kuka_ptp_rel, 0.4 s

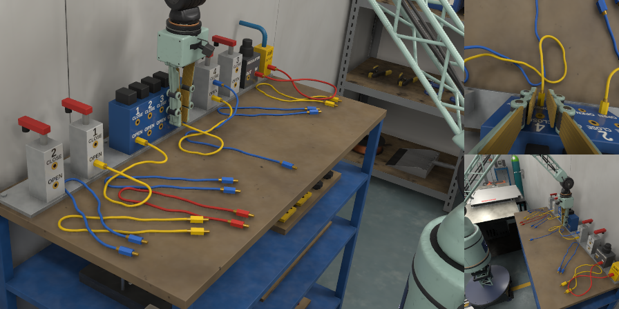R joints 10 44 92 0 45 -10, 861 -144 68, -1 0 -100, 0 100 0, 25. Torso joints 128. Base. Camera -28 1145 823, 42 -77 -48, -85 -52 9

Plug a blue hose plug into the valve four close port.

PTP_REL {A1 0.38, A2 -5.10, A3 2.97, A4 -0.01, A5 1.99, A6 4.90}
